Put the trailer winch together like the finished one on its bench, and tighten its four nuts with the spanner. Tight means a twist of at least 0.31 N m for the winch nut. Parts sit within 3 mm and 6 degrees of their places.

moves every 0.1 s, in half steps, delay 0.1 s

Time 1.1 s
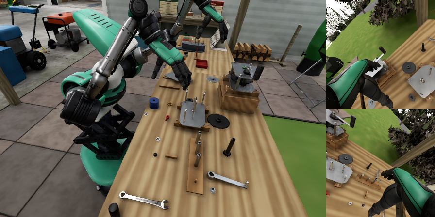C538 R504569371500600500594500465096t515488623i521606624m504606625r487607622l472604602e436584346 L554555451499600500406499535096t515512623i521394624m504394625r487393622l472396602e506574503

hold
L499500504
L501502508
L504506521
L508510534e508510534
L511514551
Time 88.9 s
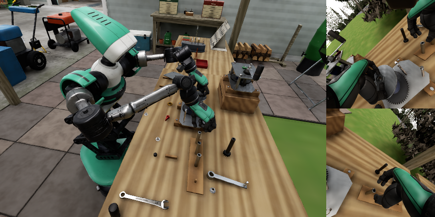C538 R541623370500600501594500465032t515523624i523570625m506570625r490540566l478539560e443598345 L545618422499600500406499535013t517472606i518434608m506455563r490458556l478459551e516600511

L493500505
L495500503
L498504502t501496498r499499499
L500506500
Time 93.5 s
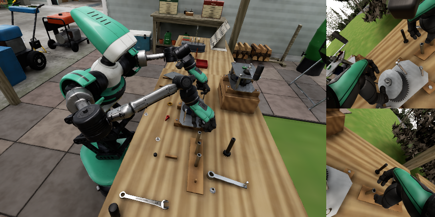C538 R541623370500600501594500465032t515523624i523570625m506570625r490540566l478539560e443597345 L544613422499600500406499535025t517481606i516425607m506456575r490460565l479461559e516598511

hold
L500498500
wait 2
R500500500 L499498504500498500500
R500502500i500499500 L500498510500496500500
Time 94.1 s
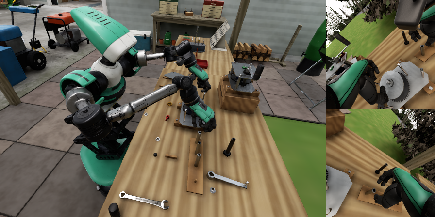C538 R541623370500600501594500465032t515523624i523570625m506570625r490540566l478539560e443597345 L544612423499600500406499535025t517481606i516425607m506456575r490460566l478461560e515597510

R500508502t500501500i500498500 L500498524500494500500
R498512502t500506499i500496499m500497499r500500498l501500499 L499498538500490500500e499496530
R498516502t500501500i500499500m501500500r500500499l501500500 L500498555500486500500
R498522502t500504500i500497500m500498500r500500499l500500499 L501496569500482500500
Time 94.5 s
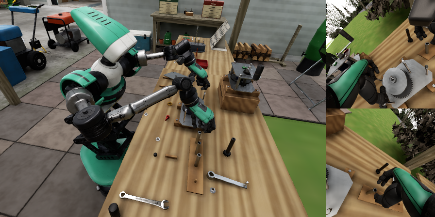C538 R541625370500600501594500465026t515527623i523567625m506569624r490540565l479539559e442599344 L544612430499600500404499528025t517481606i516425607m506456575r490460566l478461560e515597516

R498524502t500499501i500501500m500499501r500500501l500500501 L502492578500478500500
R498526502t500503500i500498500m500498500r499500500l500500499 L501492584500476500500
R500522502t500499500i500501500m500499500r500500501l500500501 L499492585502478500500e483490562
R500520502t500499500 L499494585502478500500e476480567
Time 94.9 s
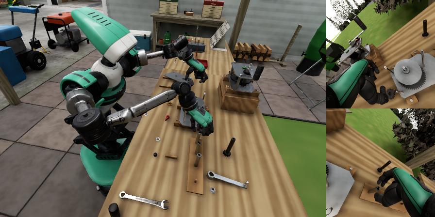C538 R541630370500600501594500465025t515527624i523567625m506568625r490540566l479539559e442600344 L544611444500600499401500515025t517481606i516425607m506456575r490460566l478461560e514598525

R500512502 L499494585502476500500
R498508502 L499494585500476502500e472486562
Rt500502500i500499500l500500499 L501496584500478502500
R500502500t501506499i500497499m500497499r500500498l500500498 L501494584502478500500e469496555
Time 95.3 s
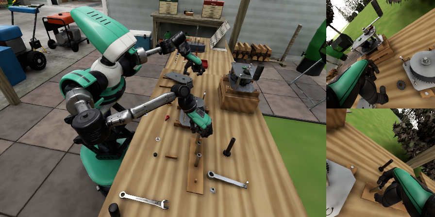C538 R540633371500600501594500465026t515526624i523568625m506567625r490540566l478539560e441601344 L544610462499600499400499498025t517481606i516425607m506456575r490460566l478461560e509595539

R500494500498500500500t500499500i501500500m500500501r500500499l501500500 L497496583502476500500
Rt500503500i500498500m500498500l501500500 L493500584502474500500
Rt500500501i500500501r500500501l500500501 L491512584500472500500
Rt500503500i500496500m500496500 L489518579500470500500
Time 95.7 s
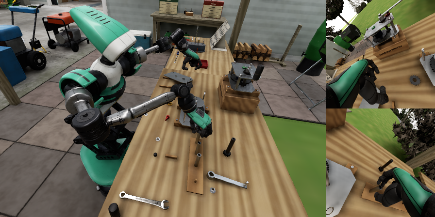C538 R540632371500600500594500465021t515529624i524566625m506566625r490540565l479539559e441601344 L543610479500600500402500481025t517481606i516425607m506456575r490460566l478461560e502596550

Rt500504500i500495500m500496500 L486524579502470502500
Rt499500500i500499500m500501500 L482524578502470502500
Rt500504499i500498499m500499499r500500499l501500499 L480524578500470500500e454506549
Rt500501500i500497500m500497500r499500500l501500500e502502500 L481524580500468500500e446498549
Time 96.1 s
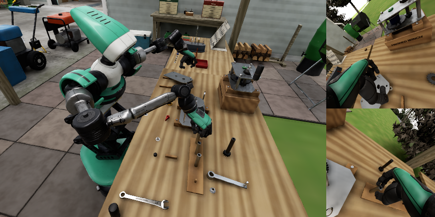C538 R541633371500600500594500465016t515532624i524562625m506563625r490540566l478539560e441601344 L540615495499600499408499460025t517481606i516425607m506456575r490460566l478461560e495600560

Rt500503500i500496500r499500500 L484520576502470500500e447494543
Rt500502501i500497501m500496501r500500501 L486522567502474502500e455504532
Rt500503500i500495500m500496500e500500498 L488516557502476500500e456498529
Rt500499500i500495500m500495500 L486520552502478500500e461502523
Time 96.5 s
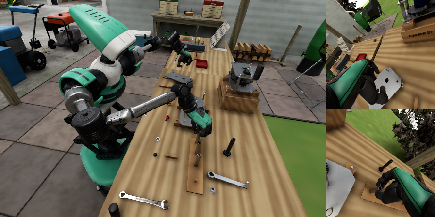C538 R541632371500600500594500465009t515534625i524558626m506559626r490540566l479539560e441600344 L537620511499600499419499442025t517481606i516425607m506456575r490460566l478461560e483600570

R500504500t500502499i500498499m500499499 L490510543500482500500
Rt501509498i499497499m500498499r500500498l500500499 L495498526
Rt501515496i499496498m500496498r500500497l500500497
Rt501516495i498494498m500494497r500500497
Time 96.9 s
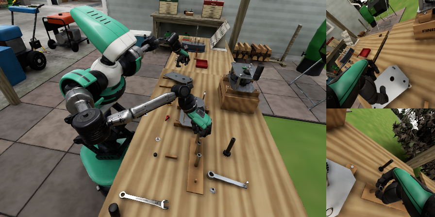C538 R540633371500600500594500465007t515536624i524557626m506558626r490540565l479539558e441601344 L536622517499600499423499436025t517481606i516425607m506456575r490460566l478461560e479602573

Rt501514495i498493497m499493496r500500497l501500497
Ri498492497m499492496r500500497
Rr500500497l501501498
R498494500r500500497l500500498
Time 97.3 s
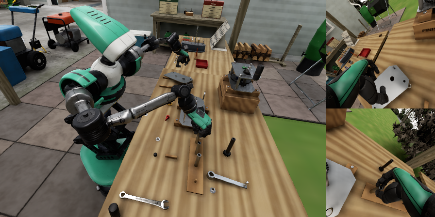C538 R541633371500600500594500465006t515537624i524557625m506558625r490540562l479539556e441601344 L536622516499600499423499436025t517481606i516425607m506456575r490460566l478461560e479601572

R500488500
R500478500m500493497r500501497l500500498
R500466500
R500452502
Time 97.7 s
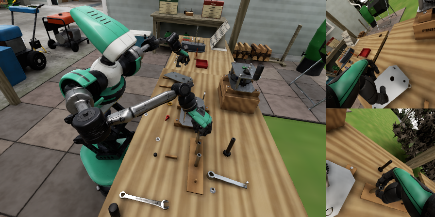C538 R541629371500600500594500465006t515537624i524557625m506558625r490541558l479540553e442599344 L536622516499600499423499436025t517481606i516425607m506456575r490460566l478461560e479601572

R501440508r500501498l500501499
R503434517
R507432526
R509434530i498491497r499502499l500501499
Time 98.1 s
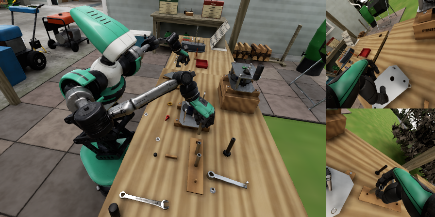C538 R541616374500600500594500465006t515537624i524557625m506558625r490542556l478541552e445594347 L536622516499600499423499436025t517481606i516425607m506456575r490460566l478461560e479601572

R508434532
R508436534
R510438536500498500500
R514452545500494500500
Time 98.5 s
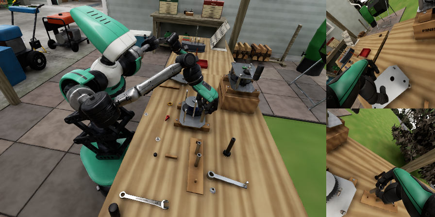C538 R543603381500600500594500465006t515536624i524557626m506558625r490543556l478542551e450588354 L536622516499600499423499436025t517481606i516425607m506456575r490460566l478461560e479601572

R516470556500488500500
R521488565500484500500
R522494567500482498500
R524496569500480498500
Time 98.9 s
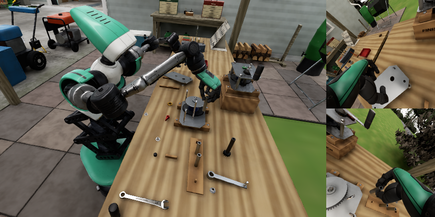C538 R547599391499600500596501473006t515536624i524557626m506558625r490543556l478542551e454585359 L536622517499600499423499436025t517481606i516425607m506456575r490460566l478461560e479601572

R524498569500480500500
R523498571500480500500
R522498571500480500500
R522498569500482498500
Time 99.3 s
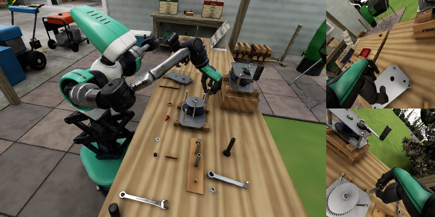C538 R552599407499600500599501489006t515536624i524557626m506558625r490543556l478542551e462584369 L536622517499600499423499436025t517481606i516425607m506456575r490460566l478461560e479601572

R522498569500484498500
R518500570500488500500
R513498574500492500500
R511498573
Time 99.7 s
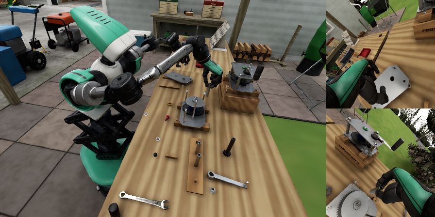C538 R556599422499600500600501498006t515536624i524557626m506558625r490543556l478542551e466583379 L536622516499600499423499436025t517481606i516425607m506456575r490460566l478461560e479601572

R510498569
R508502556
R506506544
R503510527
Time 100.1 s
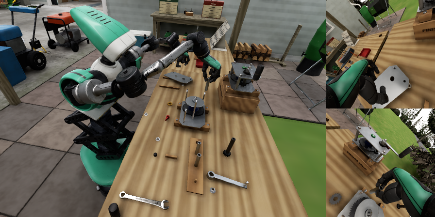C538 R558600433499600500600501499006t515536624i524557626m506558625r490543556l478542551e469582387 L536622517499600499423499436025t517481606i516425607m506456575r490460566l478461560e479601572

R500512512
R500508502
hold
hold
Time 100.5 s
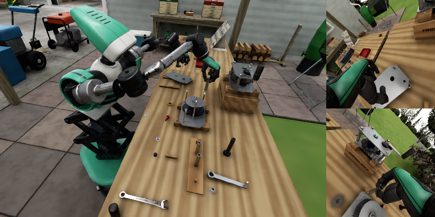C538 R558602436500600500600500498006t515536624i524557626m506558625r490543556l478542551e470583389 L536622516499600499423499436025t517481606i516425607m506456575r490460566l478461560e479601572

R498500500
R498502500
R500506502
R500508502
R500508502
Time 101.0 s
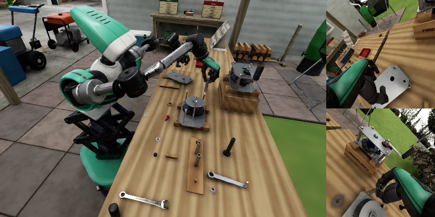C538 R558603436500600500600500498006t515536624i524557626m506558625r490543556l478542551e470584388 L536622516499600499423499436025t517481606i516425607m506456575r490460566l478461560e479601572

R500508500
R498510500
R498510500
R498510500
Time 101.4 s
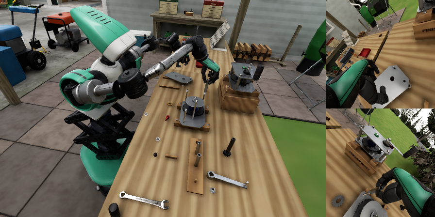C538 R558605436500600500600500498006t515536624i524557626m506558625r490543556l478542551e470585387 L536622517499600499423499436025t517481606i516425607m506456575r490460566l478461560e479601572

R500510500
R500510500
R498510500
R498510500
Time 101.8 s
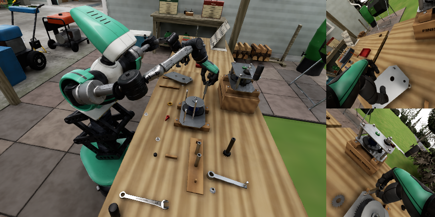C538 R558607436500600500600500499006t515536624i524557626m506558625r490543556l478542551e470586387 L536622517499600499423499436025t517481606i516425607m506456575r490460566l478461560e479601572

R498510500
R500510500
R500510500
R500510500
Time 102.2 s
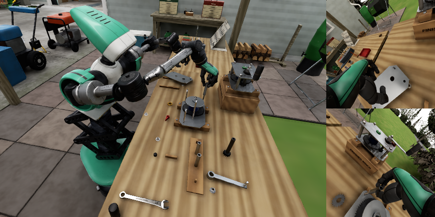C538 R558609436500600500600500498006t515536624i524557626m506558625r490543556l478542551e470587385 L536622517499600499423499436025t517481606i516425607m506456575r490460566l478461560e479601572

R500510500
R500510500
R498510500
R498510500
